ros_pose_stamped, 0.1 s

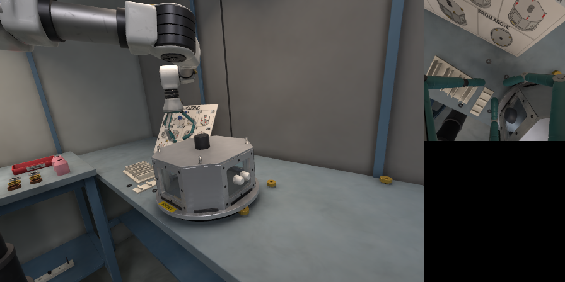R 520 -370 117, 0 2 -100, -51 -86 -2, 42, tips 0 -28 169, 23 13 168, -24 14 169. Base. Camera -237 -728 328, 94 25 -25, 23 -97 -10
pose: {position: {x: 0.5203, y: -0.3699, z: 0.1167}, orientation: {x: -0.964, y: 0.266, z: 0.003, w: 0.009}}
gripper: {position: 0.0418}
thumb: {thumb_x: 0.0000, thumb_y: -0.0278, thumb_z: 0.1687}
index: {index_x: 0.0229, index_y: 0.0131, index_z: 0.1676}
middle: {middle_x: -0.0240, middle_y: 0.0139, middle_z: 0.1689}
base: {forward: 0.0000, left: 0.0000, turn_left: 0.000}

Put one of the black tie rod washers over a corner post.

pose: {position: {x: 0.5512, y: -0.3484, z: 0.0412}, orientation: {x: -0.963, y: 0.270, z: -0.002, w: 0.015}}
gripper: {position: 0.0377}
thumb: {thumb_x: 0.0000, thumb_y: -0.0258, thumb_z: 0.1677}
index: {index_x: 0.0199, index_y: 0.0121, index_z: 0.1676}
middle: {middle_x: -0.0220, middle_y: 0.0129, middle_z: 0.1679}
